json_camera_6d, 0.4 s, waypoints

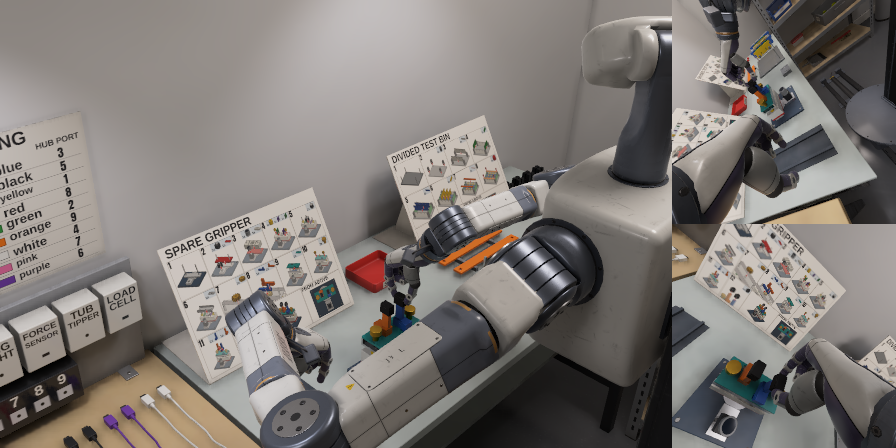R 135 147 1522, 0 87 49, -69 -36 63, 9, tips 15 29 124, 15 63 125, 6 43 72, -10 40 63, -21 39 57. L -46 283 1297, 0 87 50, -66 37 -65, 25, tips 15 -19 124, 15 -74 125, 6 -44 74, -10 -40 66, -21 -39 60. Base. Camera 1059, 0 -87 -50
{"right": {"position": [0.135, 0.147, 1.522], "rotation": [-0.725, 0.342, -0.599, -0.689, -0.358, 0.630], "gripper": 0.009, "thumb": [0.015, 0.029, 0.124], "index": [0.015, 0.063, 0.125], "middle": [0.006, 0.043, 0.072], "ring": [-0.010, 0.040, 0.063], "little": [-0.021, 0.039, 0.057]}, "left": {"position": [-0.046, 0.283, 1.297], "rotation": [0.753, 0.330, -0.570, -0.659, 0.374, -0.653], "gripper": 0.025, "thumb": [0.015, -0.019, 0.124], "index": [0.015, -0.074, 0.125], "middle": [0.006, -0.044, 0.074], "ring": [-0.010, -0.040, 0.066], "little": [-0.021, -0.039, 0.060]}, "base": [0.000, 0.000, 0.000]}

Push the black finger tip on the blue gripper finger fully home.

{"right": {"position": [0.137, 0.146, 1.524], "rotation": [-0.721, 0.346, -0.601, -0.693, -0.360, 0.624], "gripper": 0.000, "thumb": [0.017, 0.050, 0.117], "index": [0.018, 0.043, 0.118], "middle": [0.006, 0.043, 0.067], "ring": [-0.010, 0.040, 0.059], "little": [-0.020, 0.040, 0.054]}, "left": {"position": [-0.045, 0.283, 1.297], "rotation": [0.753, 0.330, -0.570, -0.659, 0.374, -0.653], "gripper": 0.025, "thumb": [0.015, -0.019, 0.124], "index": [0.015, -0.074, 0.125], "middle": [0.006, -0.044, 0.074], "ring": [-0.010, -0.040, 0.066], "little": [-0.022, -0.039, 0.059]}, "base": [0.000, 0.000, 0.000]}
